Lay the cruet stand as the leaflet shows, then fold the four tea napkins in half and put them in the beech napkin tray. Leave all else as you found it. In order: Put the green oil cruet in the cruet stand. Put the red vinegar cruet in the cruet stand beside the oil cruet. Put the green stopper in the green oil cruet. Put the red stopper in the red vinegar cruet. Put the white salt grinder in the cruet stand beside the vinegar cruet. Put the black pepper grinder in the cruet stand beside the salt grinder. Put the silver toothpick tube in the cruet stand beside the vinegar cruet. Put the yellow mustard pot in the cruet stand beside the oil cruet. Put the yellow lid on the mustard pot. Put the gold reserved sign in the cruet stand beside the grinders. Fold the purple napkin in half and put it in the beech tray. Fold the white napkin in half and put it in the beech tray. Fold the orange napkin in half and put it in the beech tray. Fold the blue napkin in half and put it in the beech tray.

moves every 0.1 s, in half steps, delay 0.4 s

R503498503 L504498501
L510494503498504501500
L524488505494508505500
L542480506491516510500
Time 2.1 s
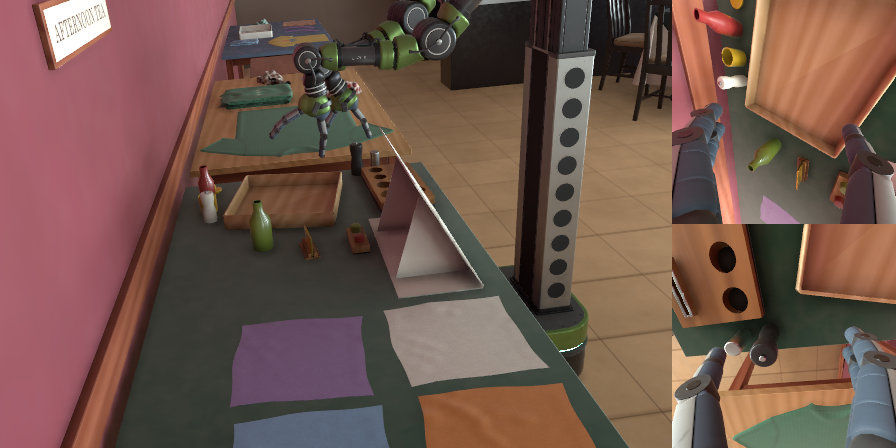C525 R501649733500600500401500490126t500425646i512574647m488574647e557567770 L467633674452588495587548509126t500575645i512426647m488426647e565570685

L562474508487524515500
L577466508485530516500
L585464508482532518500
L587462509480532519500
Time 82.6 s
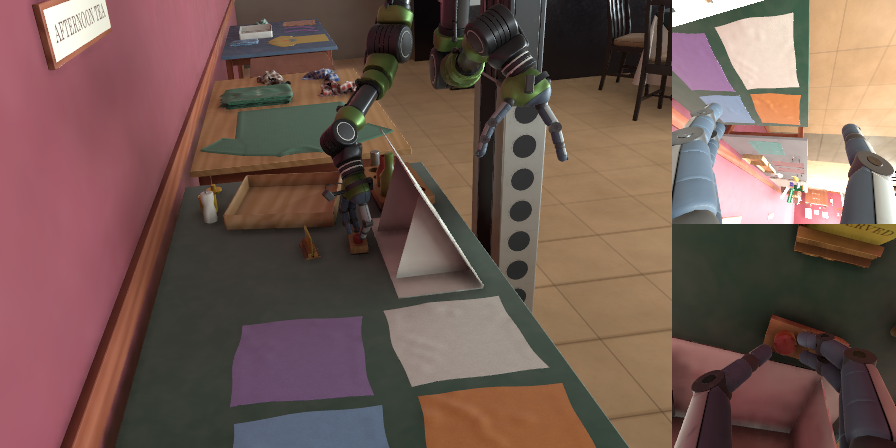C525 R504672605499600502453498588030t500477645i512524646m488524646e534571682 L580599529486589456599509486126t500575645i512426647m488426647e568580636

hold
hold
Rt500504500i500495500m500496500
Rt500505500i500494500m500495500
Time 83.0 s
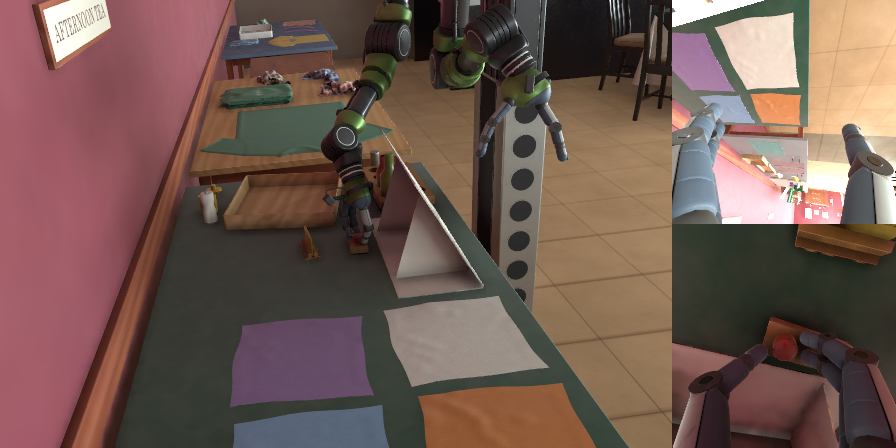C525 R504674605499600502453498588036t500473645i512526647m488526647e533570681 L580599529486589456599509486126t500575645i512426647m488426647e568580636

Rm500495500
Rt500505500i500494500m500495500
Rt500505500i500494500m500495500
Ri500494500m500495500
Rt500499500i500499499m500495500
Rt500499500m500495500
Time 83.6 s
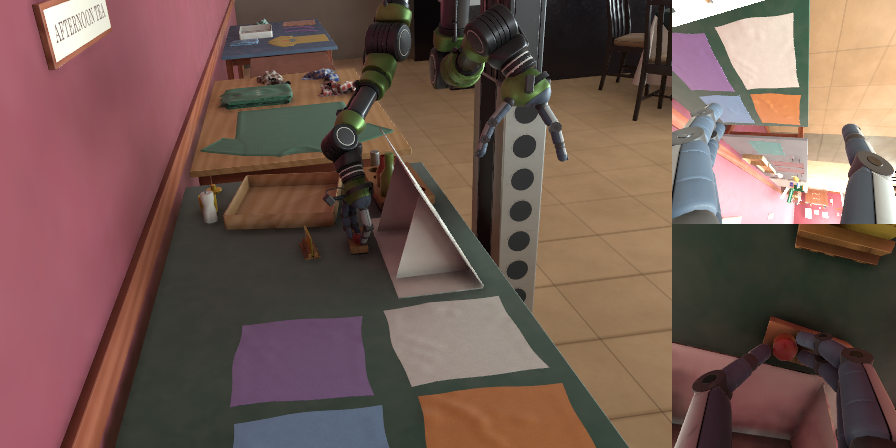C525 R504674605499600502453498588026t500478645i512521647m488521647e533570681 L580599529486589456599509486126t500575645i512426647m488426647e568580636

Rm500498500
Rt500508498i500494499m500497499
Rt500513495i500490497m500494497
Rt500511496
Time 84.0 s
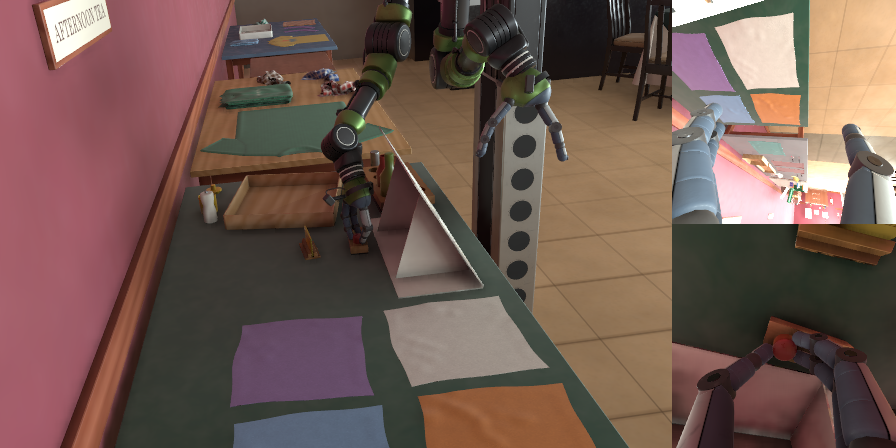C525 R504674605499600502453498588020t500479646i512518647m488516647e533570681 L580599529486589456599509486126t500575645i512426647m488426647e568580636

Rt500511496i500490497m500492497
hold
hold
R502496501t500511496i500489496
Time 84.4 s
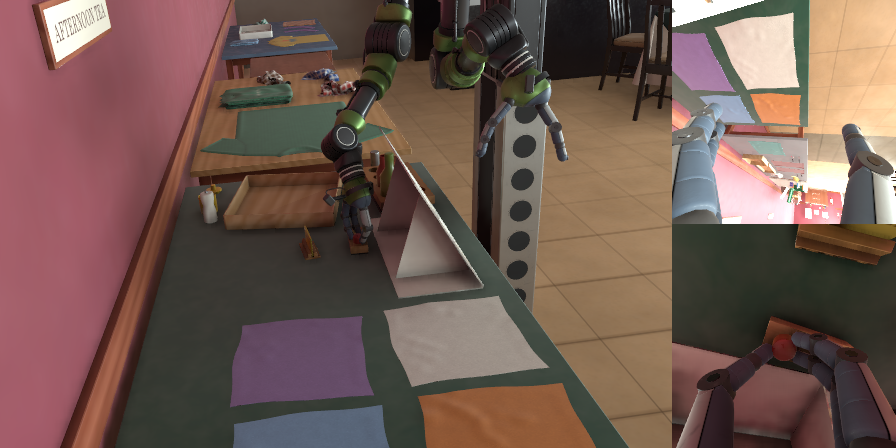C525 R504674605499600502453498588017t500482645i512517647m488515646e533570681 L580599529486589456599509486126t500575645i512426647m488426647e568580636

R502492501m500491497
R501486502
R501480502t500512496i500488496
R501474502
R501468502
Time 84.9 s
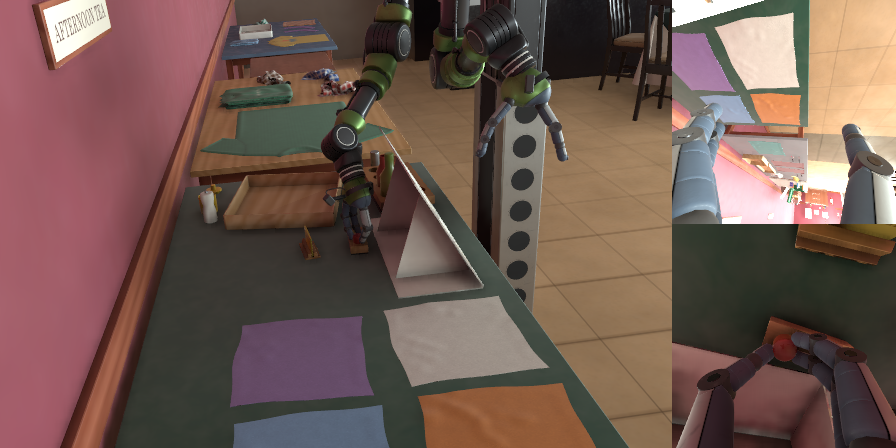C525 R504674605499600502453498588017t500482645i512516647m488515646e533570682 L580599529486589456599509486126t500575645i512426647m488426647e568580636

R498460506
R493452508
R486438519
R479428529t500513495m500490496
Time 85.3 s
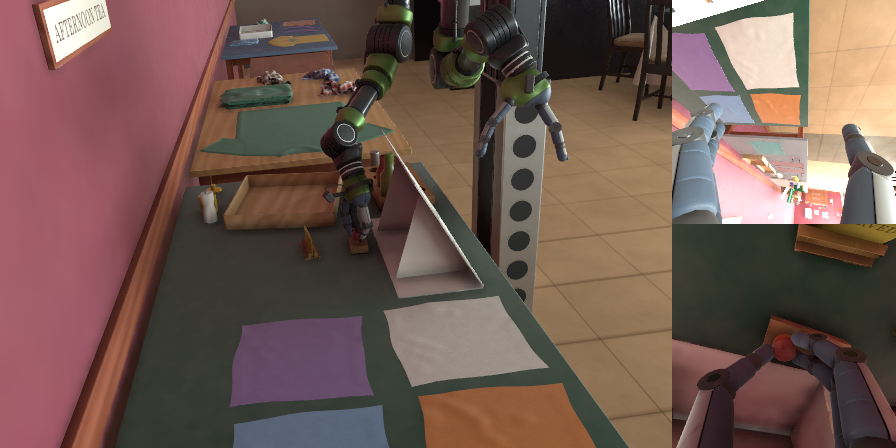C525 R504671605499600502453498588017t500482645i512516647m488515646e534571683 L580599529486589456599509486126t500575645i512426647m488426647e568580636

R473430548i500487495
R468440566t500515495i500486495m500489496
R463452583500500500500
R461460591498500499500
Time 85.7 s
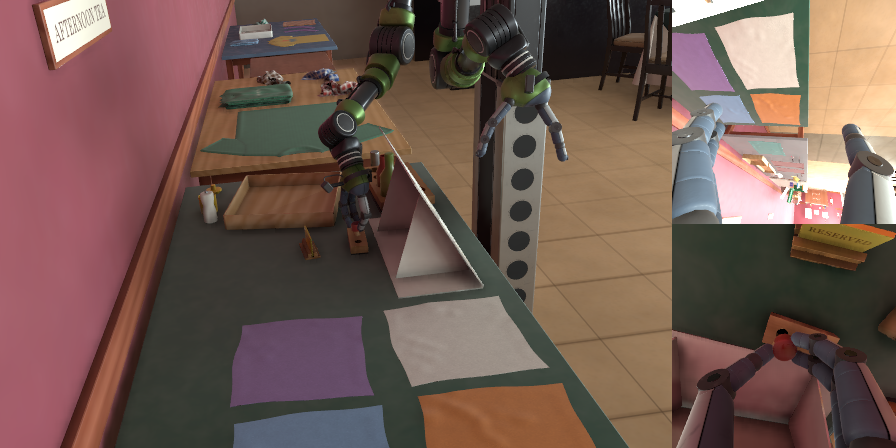C525 R502663606499600502453498588017t500482645i512516647m488515646e537575690 L580599529486589456599509486126t500575645i512426647m488426647e568580636

R462466595
R463468597
R467470597
R473470598500500500500
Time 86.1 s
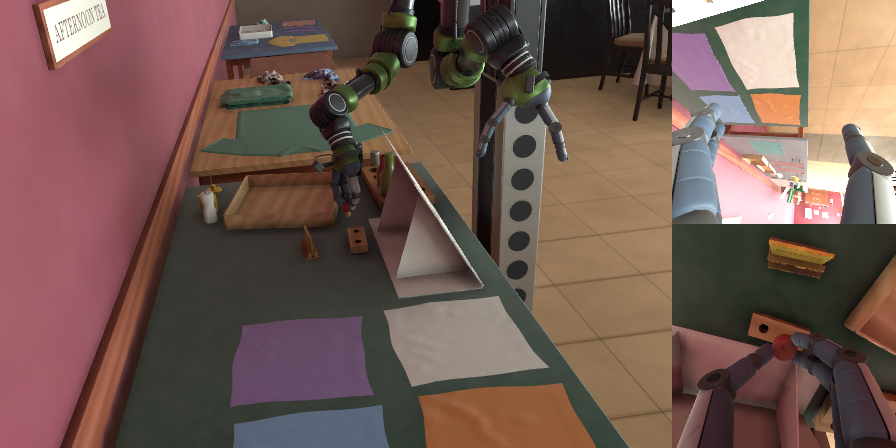C525 R497653616499600501453499588016t500482645i512516647m488515646e540579700 L580599529485589456599509486126t500575645i512426647m488426647e568580636

R485472600
R497476603
R509478605
R515478605
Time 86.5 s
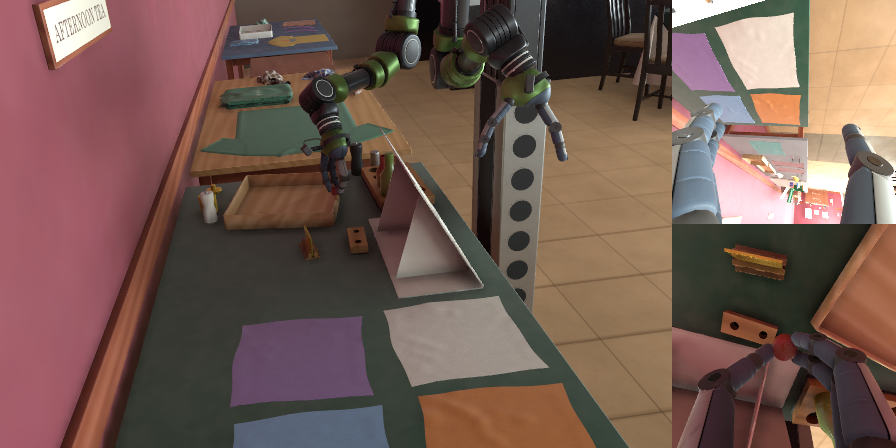C525 R491648631500600500453500589016t500482645i512516647m488515646e544581709 L580599529486589456599509486126t500575645i512426647m488426647e568580636

R519478606
R521480606
R521480606
R521480604
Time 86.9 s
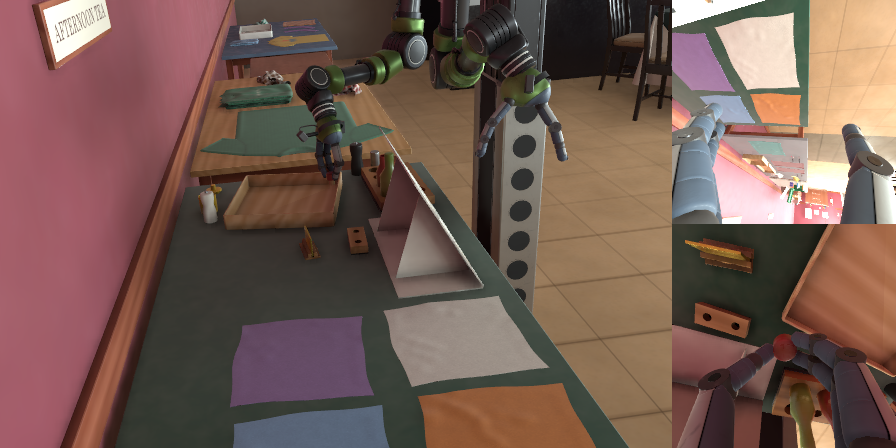C525 R490644647500600500453500589016t500482645i512516647m488515646e551583717 L580599529486589456599509486126t500575645i512426647m488426647e568580636

R524480603500498500500
R529482598
R541486587502494499500
R553488574502492499500
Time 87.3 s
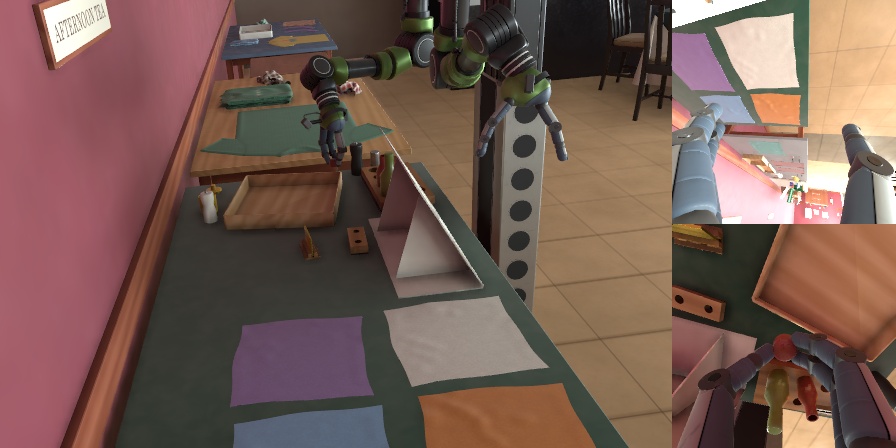C525 R492642662500600500453500589016t500482645i512516647m488515646e558583723 L580599530485589456599509486126t500575645i512426647m488426647e568580636

R570492558502488499500
R586496546502484501500t500514495i500485494
R597498537502482501500
R603500532500480500500
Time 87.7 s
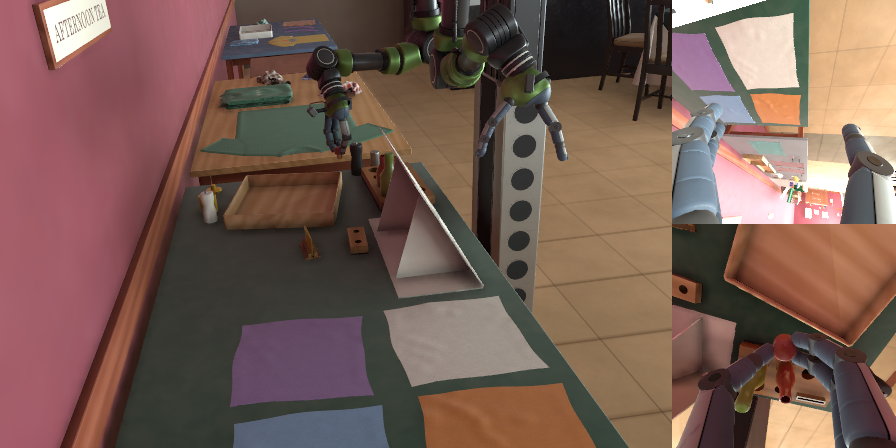C525 R497638679500600499452501588016t500482645i512516647m488515646e570582727 L580599530485589456599509486126t500575645i512426647m488426647e568580636

R602506528502480501500
R598514523502480501500
R577524514505484504500
R557530506507486504500
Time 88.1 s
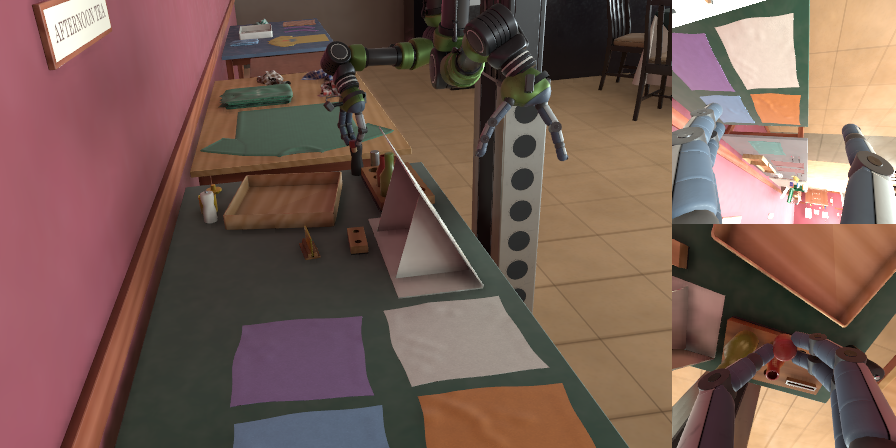C525 R510638687500600500445500583016t500482645i512516646m488515646e583579732 L580599530486589456599509486126t500575645i512426647m488426647e568580636

R533526501
hold
hold
hold
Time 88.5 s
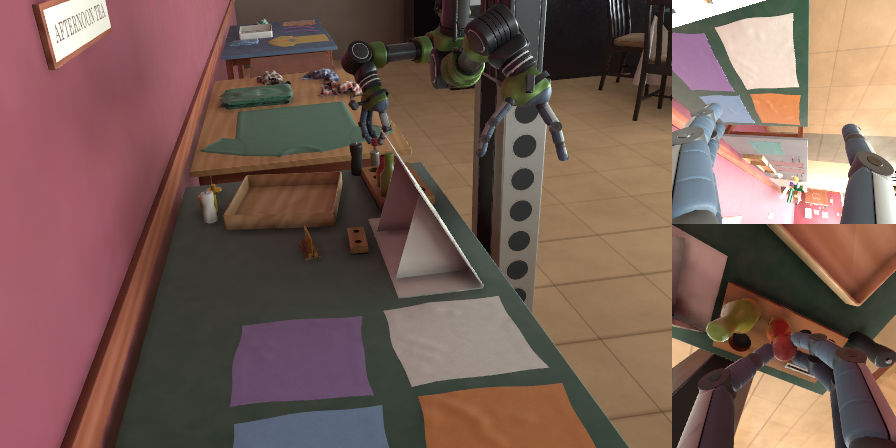C525 R524639690499600501437499578016t500482645i512516646m488515646e592575737 L581599530485589456599509486126t500575645i512426647m488426647e568580636

hold
R500502500499500502500
R500504500499500504500
R500506500
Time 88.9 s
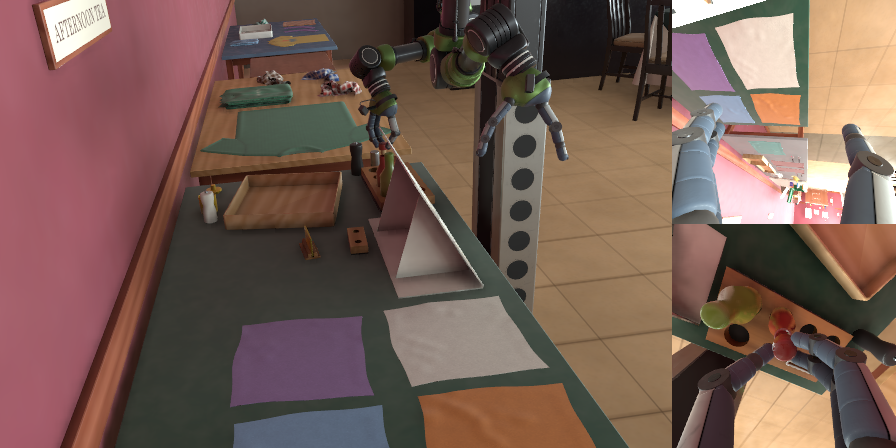C525 R528643690497600504434496575016t500482645i512516646m488515646e593574741 L581599530485589456599509486126t500575645i512426647m488426647e568580636

R501506498499500504500
R501506498
R500508500
R500510500
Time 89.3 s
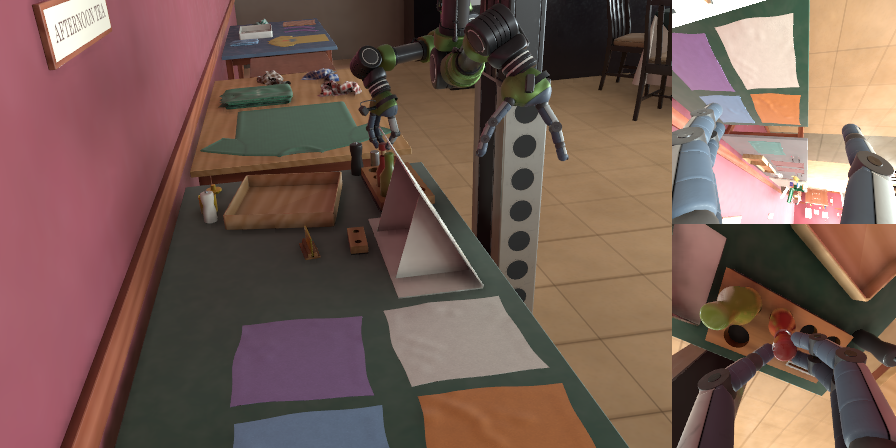C525 R528643690496600503434495575016t500482645i512516646m488515646e594574741 L581599530485589456599509486126t500575645i512426647m488426647e568580636

R500510500
R500512500
R502512501
R502512501
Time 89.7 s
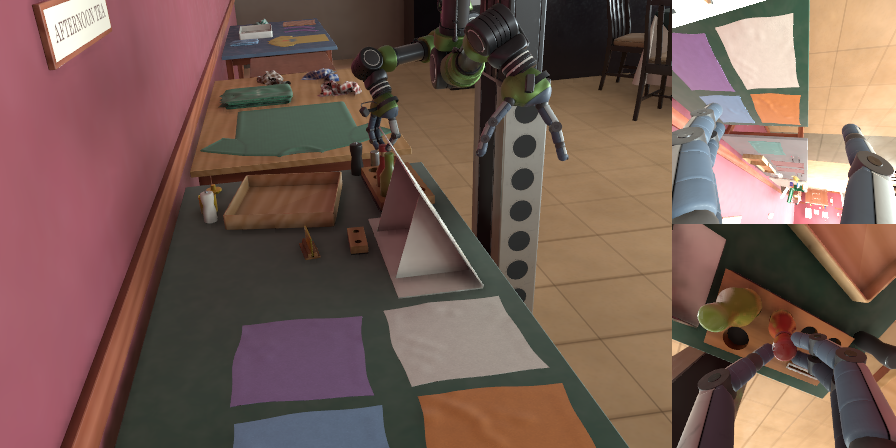C525 R528645690495600503434495575016t500482645i512516646m488515646e594574742 L581599530485589456599509486126t500575645i512426647m488426647e568580636

R500510500
R500508500
R500508500
R500508500
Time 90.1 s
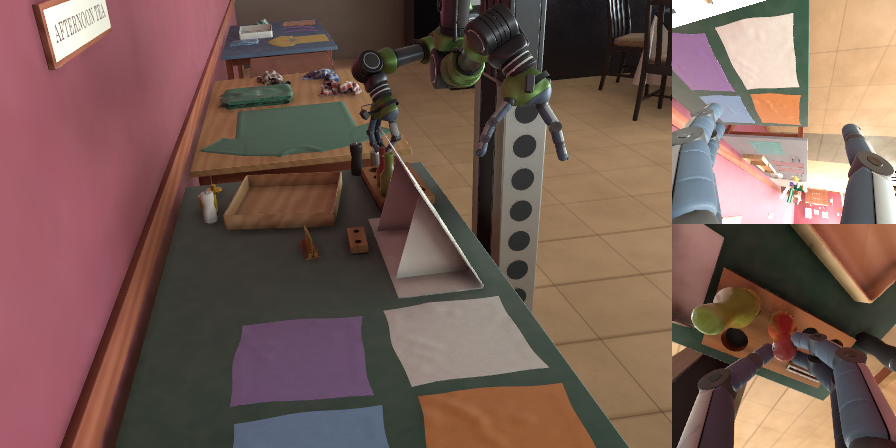C525 R528646690495600503435495575016t500482645i512516646m488515646e594574742 L581599530485589456599509486126t500575645i512426647m488426647e568580636

R500508500
R500506500
R501506502
R501508502
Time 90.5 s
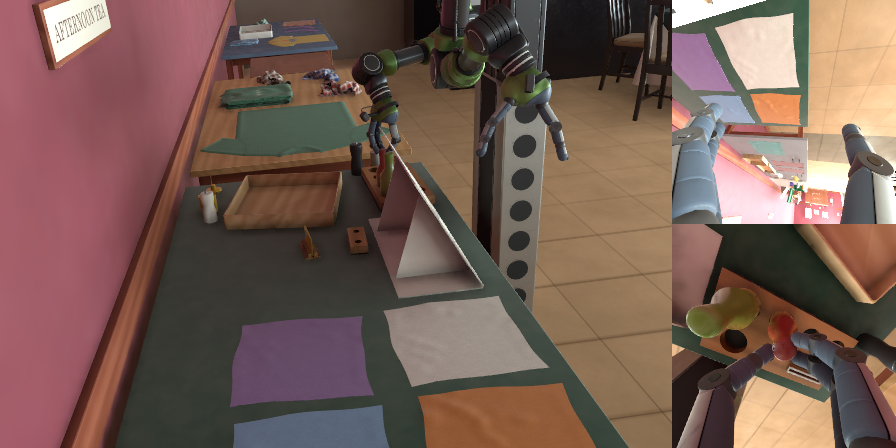C525 R528648690495600503435495575016t500482645i512516646m488515646e593574742 L581599530485589456599509486126t500575645i512426647m488426647e568580636

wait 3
R499504502
R501502502t500513495i500484493m500490496
R500498500
R502496501
R500494500
R500494500
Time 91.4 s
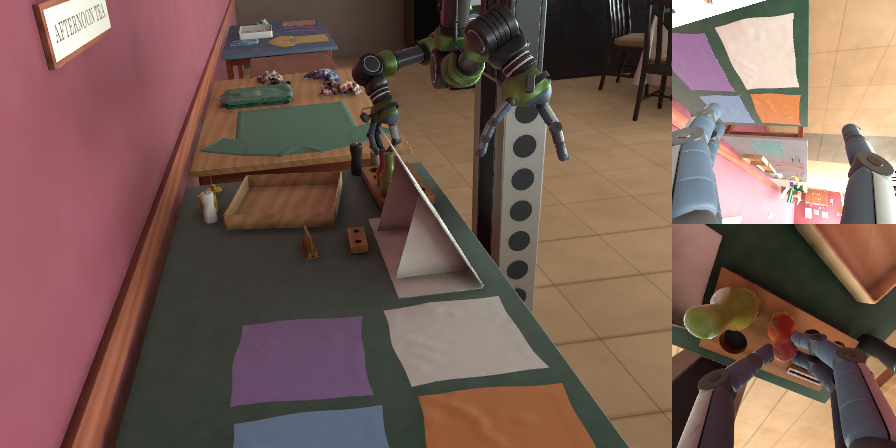C525 R528648690495600503434495575016t500482645i512516646m488515646e593574741 L581599530485589456599509486126t500575645i512426647m488426647e568580636

R500494500
hold
hold
hold
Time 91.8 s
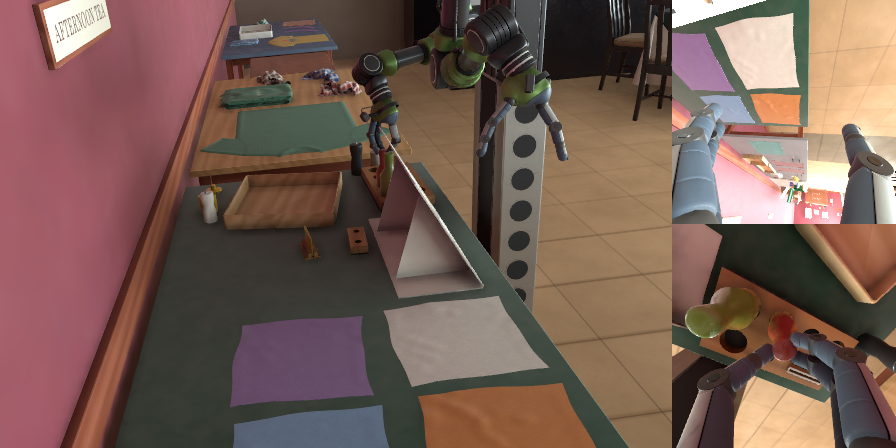C525 R528648690495600503435495575016t500482645i512516646m488514646e593574742 L581599530485589456599509486126t500575645i512426647m488426647e568580636

R502502501
R502506501
R502508501
hold
R500504500
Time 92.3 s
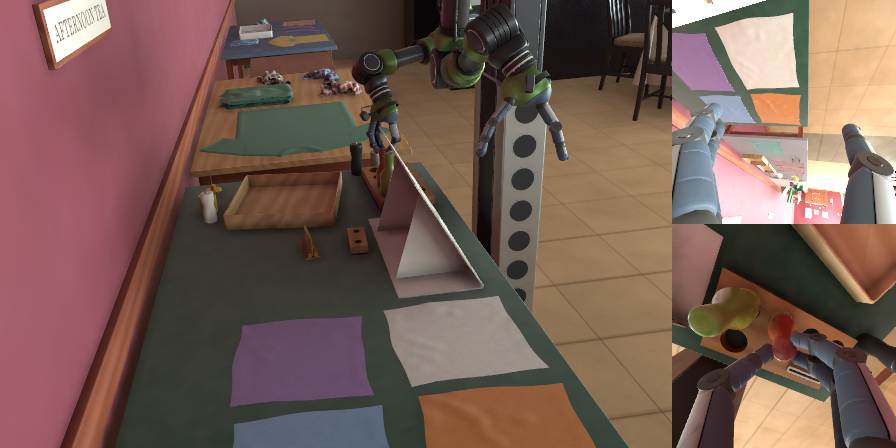C525 R528647690495600503435495575016t500482645i512516646m488514646e593574742 L581599530485589456599509486126t500575645i512426647m488426647e568580636

hold
hold
Rt500510497i500488496m500493498
R499502502t500504499i500496499m500498499
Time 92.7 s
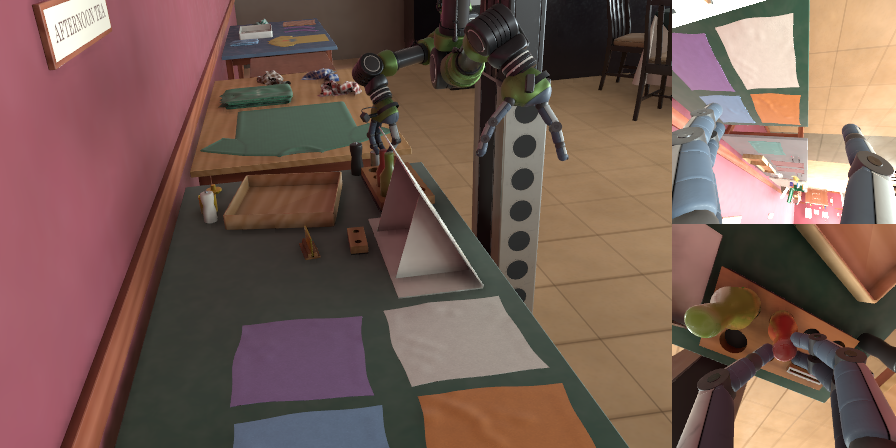C525 R528648690495600503435495575016t500482645i512516646m488514646e593574742 L581599530485589456599509486126t500575645i512426647m488426647e568580636

Rt500499500i500501500m500501500
Rt500498500i500502500m500502500
Rt500497500i500503500m500503500
Rt500496500i500504500m500504500
Rt500491500i500510500m500510500
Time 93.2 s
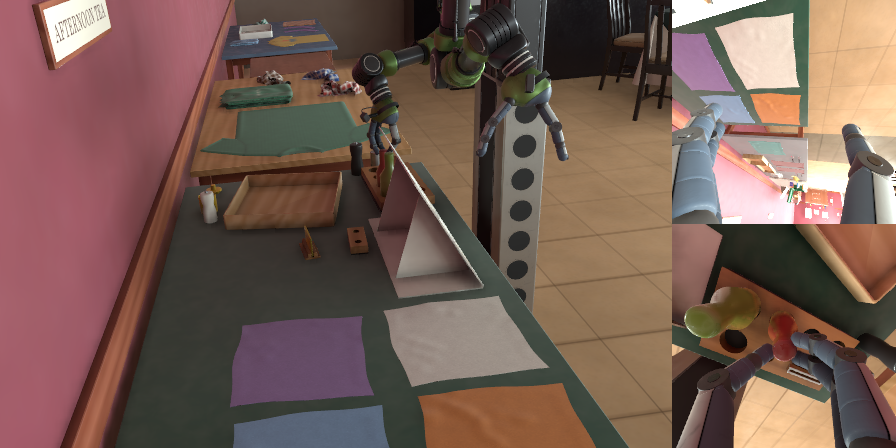C525 R528648690495600503434495575018t500481645i512516646m488515646e593574742 L581599530485589456599509486126t500575645i512426647m488426647e568580636

Rt500493500i500508500
Rt500496500m500507500
hold
hold
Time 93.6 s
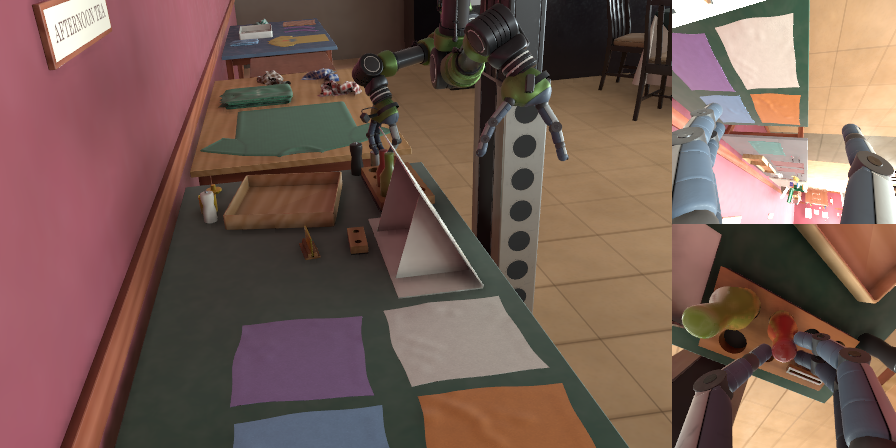C525 R528648690495600503434495575025t500477645i512520647m488519646e593574742 L581599530485589456599509486126t500575645i512426647m488426647e568580636

hold
R498480501t500492500i500508500m500508500
R493460502
R473444498498494508500
R452442494497486516500
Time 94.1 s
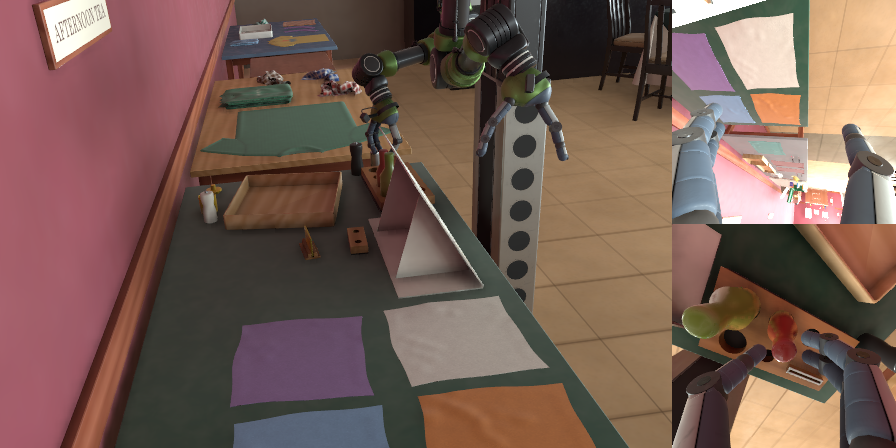C525 R528648690495600503435495575038t500472645i512527647m488527646e593574742 L581599530485589456599509486126t500575645i512426647m488426647e568580636

R429466487495478524500
R414494481496472528500
R405516474495468532500
R402524471496466534500
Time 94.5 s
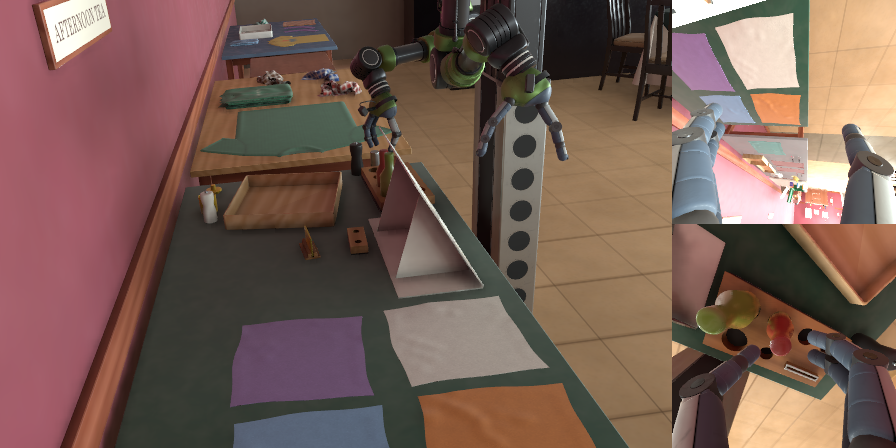C525 R526643690493600502434494575053t500464645i512534647m488534646e594574741 L581599530485589456599509486126t500575645i512426647m488426647e568580636

R405524470496466534500
R407522470497466532500
R409518469497466530500
R411516470499464531500
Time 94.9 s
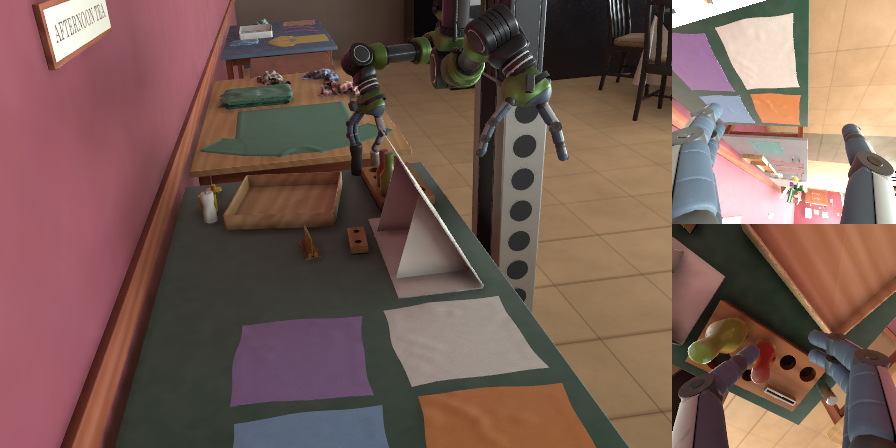C525 R510642686476597496424483562054t500464645i512535647m488535646e587577737 L581599530485589456599509486126t500575645i512426647m488426647e568580636

R413514468499464531500
R415512469501464532500
R417508469502464530500
R422506469502462530500
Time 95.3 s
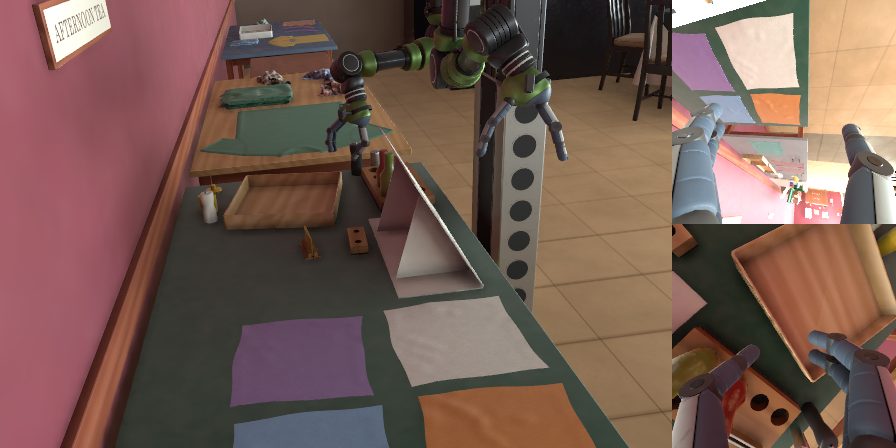C525 R496645682463592490418472550054t500464645i512535647m488535646e581579734 L581599530485589456599509486126t500575645i512426647m488426647e568580636

R424504469502462528500
R426502468504462528500
R428502468504462528500
R430500469505460526500
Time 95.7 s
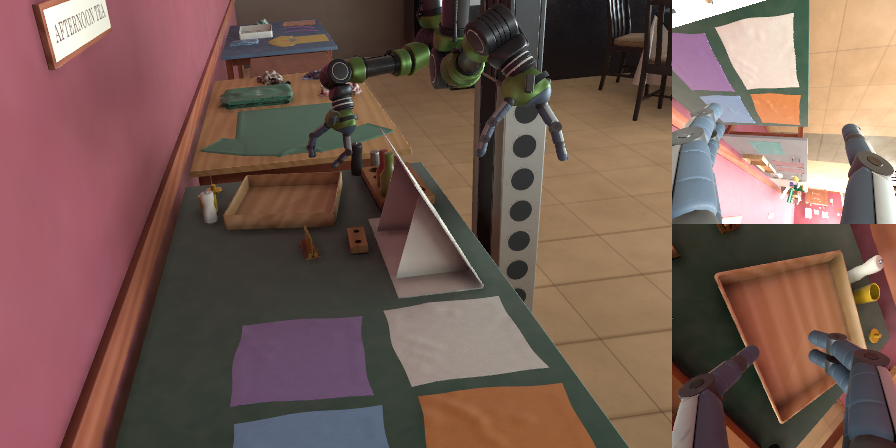C525 R482646676451585481415458532054t500464645i512535647m488535646e573581730 L581599530485589456599509486126t500575645i512426647m488426647e568580636

R432498469505460526500
R434498468507460525500
R438496469507462525500
R440496470510460524500
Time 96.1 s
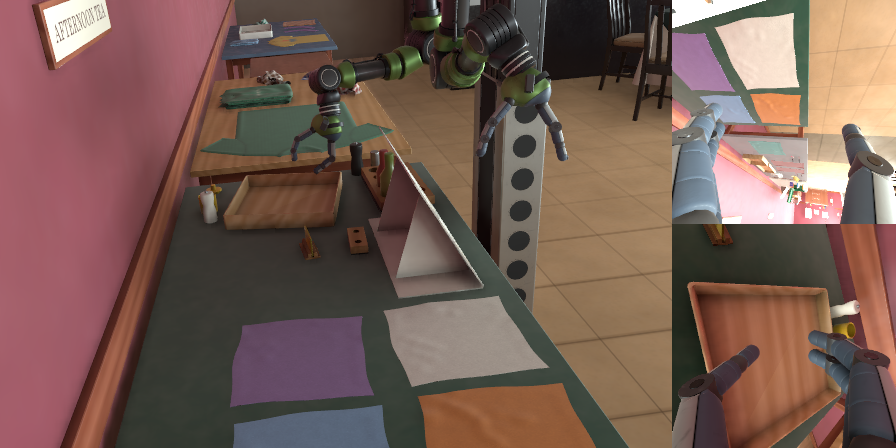C525 R469647670442576470419443511054t500464645i512535647m488535646e564583725 L580599530485589456599509486126t500575645i512426647m488426647e568580636

R444496471510460524500
R446496472510460524500
R448494472510460522500
R450494473510460522500
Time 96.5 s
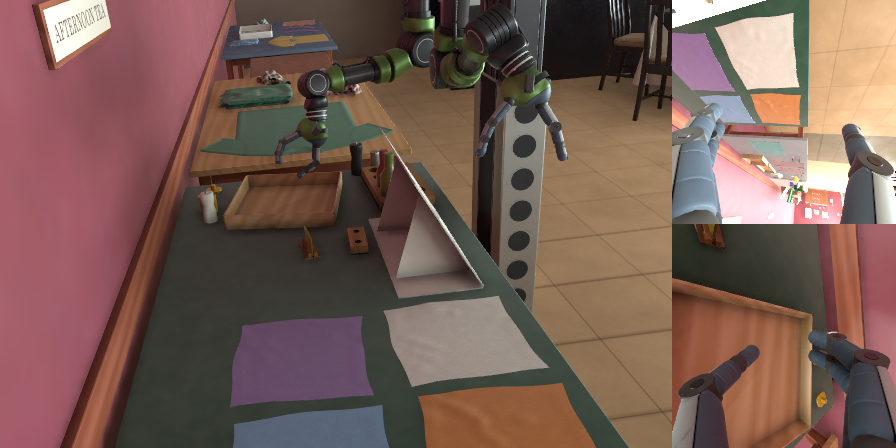C525 R458646665440569460427432492054t500464645i512535647m488535646e556583722 L580599530486589456599509486126t500575645i512426647m488426647e568580636

R452494473513460520500
R454494474513460520500
R455492474513460520500
R459494477513460519500
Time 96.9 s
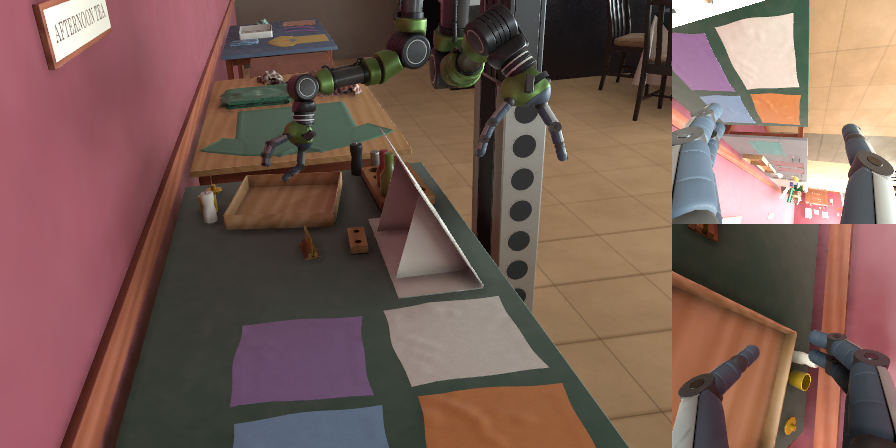C525 R449646660442564450440425472054t500464645i512535647m488535646e549583718 L580599530486589456599509486126t500575645i512426647m488426647e568580636

R460494480515460519500
R462494480515460519500
R464494481516460517500
R465494483516458517500
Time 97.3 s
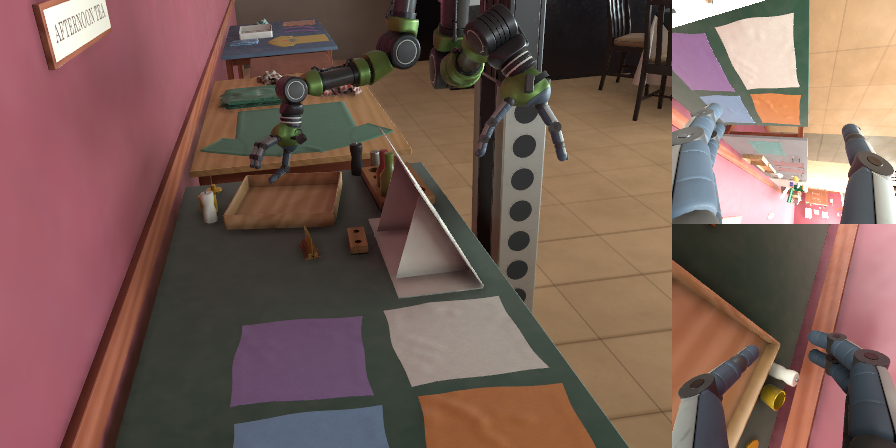C525 R442645655447562442457422455054t500464645i512535647m488535646e541581715 L580599530486589456599509486126t500575645i512426647m488426647e568580636

R465492485518458516500
R467494486518460516500
R468494488518460516500
R470494489519460514500
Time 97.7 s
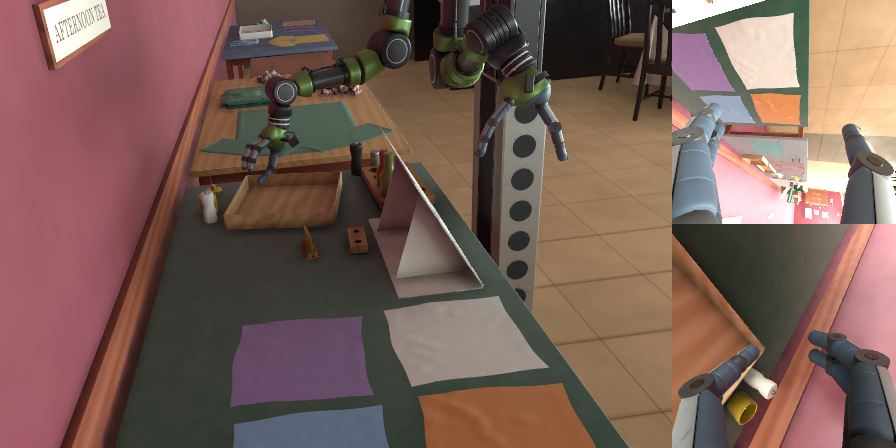C525 R437644652454562437474422443054t500464645i512535647m488535646e536580713 L580599530485589456599509486126t500575645i512426647m488426647e568580636

R469492491519460514500
R471494493521460514500
R472494496521460514500
R471494498521460513500
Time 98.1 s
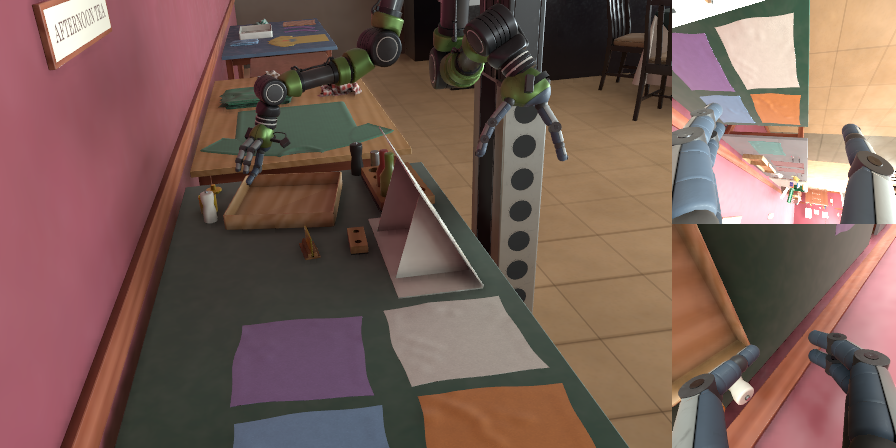C525 R431644649465565433497428431054t500464645i512535647m488535646e527577709 L580599530486589456599509486126t500575645i512426647m488426647e568580636

R473492500522460511500
R472490502522460511500
R474492505522460511500
R475492507524460511500
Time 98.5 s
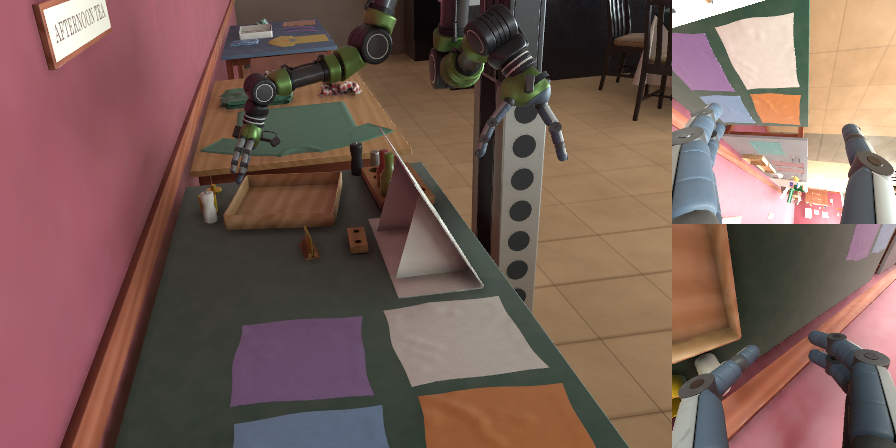C525 R427643648473570434516435425054t500464645i512535647m488535646e522575707 L580599529486589456599509486126t500575645i512426647m488426647e568580636

R474490509524460511500
R474488511524460511500
R473488513524460509500
R473488515524462509500
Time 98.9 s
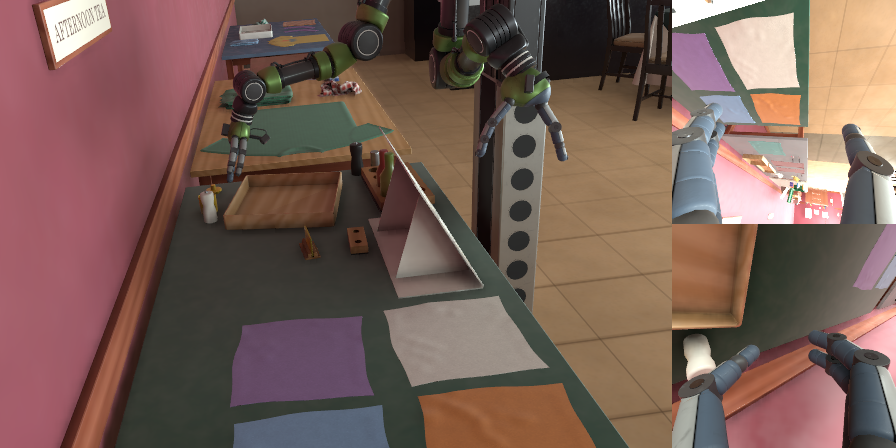C525 R422642649485577438539448424054t500464645i512535647m488535646e514570704 L580599529486589456599509486126t500575645i512426647m488426647e568580636

R472486517524462509500
R472486519524462509500
R471484521527462508500
R472482523527462508500
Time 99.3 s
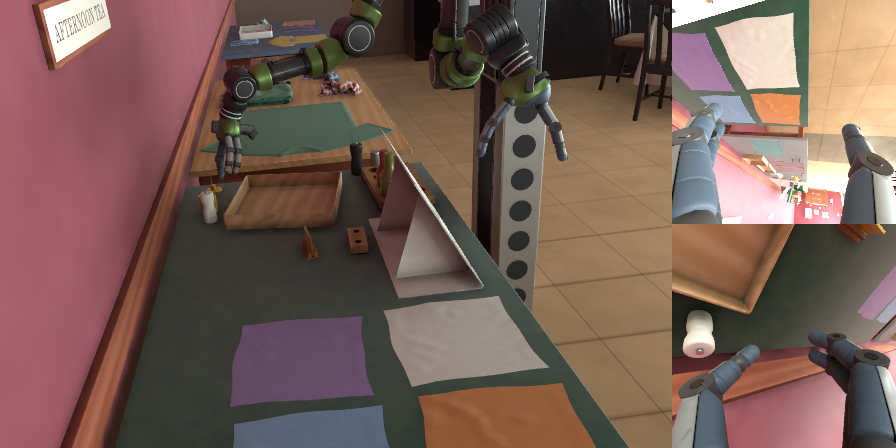C525 R418641650492584446556458428054t500464645i512535647m488535646e510568702 L580599529485589456599509486126t500575645i512426647m488426647e568580636

R470480523527462508500
R472480525527462506500
R469478526527462506500
R469476528529464507500
